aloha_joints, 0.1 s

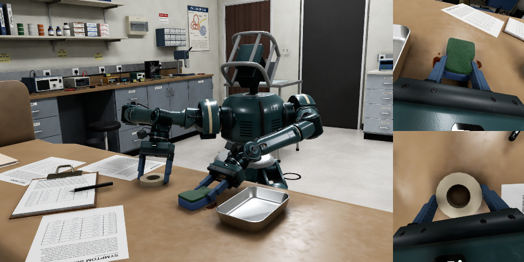R joints 26 99 -17 120 -99 80 -122, 402 -460 19, 37 -20 -91, -50 -87 -1, 89. L joints 93 -18 -103 50 67 -16 -144, 578 -311 24, 50 -78 -38, -84 -54 -1, 48. Torso joints 156. Camera 1509 -441 421, -97 12 -22, 13 99 -4
[1.622, -0.310, -1.800, 0.879, 1.177, -0.287, -2.515, 0.43, 0.451, 1.720, -0.290, 2.091, -1.735, 1.400, -2.126, 0.81, 0.156]

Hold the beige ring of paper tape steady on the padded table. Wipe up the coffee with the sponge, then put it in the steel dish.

[1.627, -0.325, -1.805, 0.902, 1.224, -0.280, -2.564, 0.42, 0.453, 1.722, -0.293, 2.090, -1.733, 1.396, -2.127, 0.75, 0.155]
